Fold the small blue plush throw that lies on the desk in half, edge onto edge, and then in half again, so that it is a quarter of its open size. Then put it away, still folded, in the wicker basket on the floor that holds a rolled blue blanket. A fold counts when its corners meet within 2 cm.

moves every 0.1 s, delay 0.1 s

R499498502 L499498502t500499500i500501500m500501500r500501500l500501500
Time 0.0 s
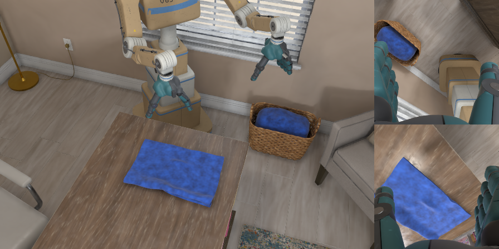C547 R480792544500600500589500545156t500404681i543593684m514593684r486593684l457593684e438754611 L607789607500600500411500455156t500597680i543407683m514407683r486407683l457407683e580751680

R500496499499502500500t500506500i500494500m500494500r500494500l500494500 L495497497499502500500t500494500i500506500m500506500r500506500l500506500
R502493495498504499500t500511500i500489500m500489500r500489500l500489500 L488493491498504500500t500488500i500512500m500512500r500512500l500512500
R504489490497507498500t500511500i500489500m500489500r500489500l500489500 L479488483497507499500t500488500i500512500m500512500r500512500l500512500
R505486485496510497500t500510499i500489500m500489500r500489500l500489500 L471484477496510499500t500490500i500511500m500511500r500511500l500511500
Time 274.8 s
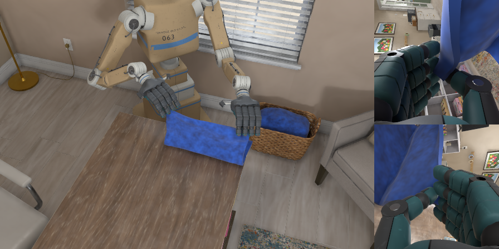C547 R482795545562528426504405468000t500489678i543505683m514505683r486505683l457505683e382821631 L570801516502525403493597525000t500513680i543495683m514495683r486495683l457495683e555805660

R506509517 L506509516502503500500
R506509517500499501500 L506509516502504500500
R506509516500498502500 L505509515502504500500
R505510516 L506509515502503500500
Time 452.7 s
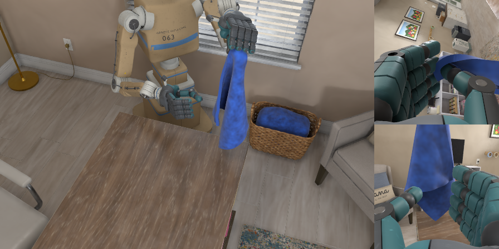C547 R509790549582483446445500417052t500460680i543537683m514537683r486537683l457537683e407839642 L552699531512509401465594504000t500517680i543496683m514496683r486496683l457496683e553759645

hold
hold
hold
hold
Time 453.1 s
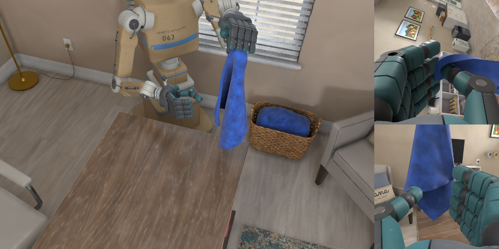C547 R509790549582483446445500417052t500460680i543537683m514537683r486537683l457537683e407839642 L552699531512509401465594504000t500517680i543496683m514496683r486496683l457496683e553759645

hold
hold
hold
hold
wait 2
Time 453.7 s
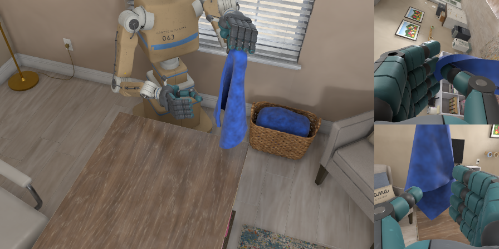C547 R509790549582483446445500417052t500460680i543537683m514537683r486537683l457537683e407839642 L552699531512509401465594504000t500517680i543496683m514496683r486496683l457496683e553759645

hold
hold
hold
hold
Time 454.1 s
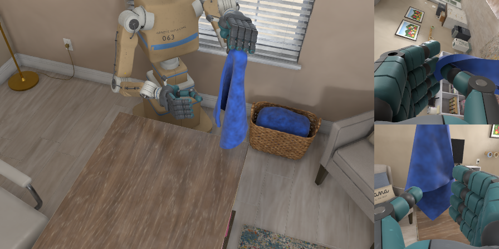C547 R509790549582483446445500417052t500460680i543537683m514537683r486537683l457537683e407839642 L552699531512509401465594504000t500517680i543496683m514496683r486496683l457496683e553759645

R498498504499497500500 L498498506499505500500
R495499507499494499500 L497498510498510500500
R492499509499492499500 L497498514498514501500
R491499509499491498500 L496498515498516501500
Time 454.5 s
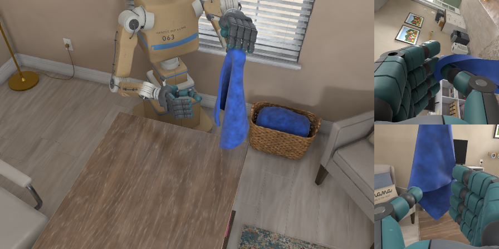C547 R507791551585482451450500413052t500460680i543537683m514537683r486537683l457537683e402837641 L550699533502507400465594506000t500517680i543496683m514496683r486496683l457496683e559762647

R490498509499491498500 L495497516498517500500
R490499510499491498500 L494498516498518500500
R490499511499490498500 L494497516498519501500
R490499511499490498500 L495498516498518501500
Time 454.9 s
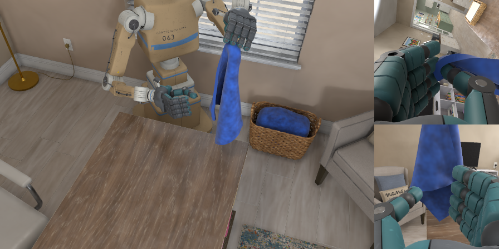C547 R503791555590479463462500407052t500460680i543537683m514537683r486537683l457537683e393833639 L547699539477504403467594512000t500517680i543496683m514496683r486496683l457496683e569764650

R491498510499490498500 L495498516498518501500
R492499510499490498500 L494498517498519501500
R493499511500490497500 L494497516498519501500
R494499511500491497500 L495498516498518502500
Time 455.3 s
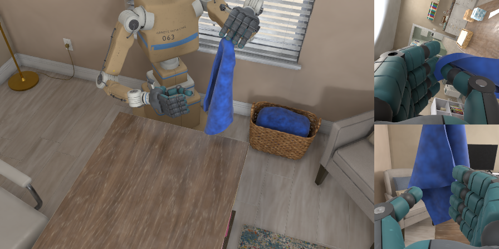C547 R499792559594476477476500403052t500460680i543537683m514537683r486537683l457537683e388829637 L544699545452502412471594518000t500517680i543496683m514496683r486496683l457496683e576763654

R495500511499491498500 L494498516498518502500
R495500512499490498500 L494499516499518502500
R496500512500490498500 L494498516499518502500
R497500513500490498500 L493498516498518502500
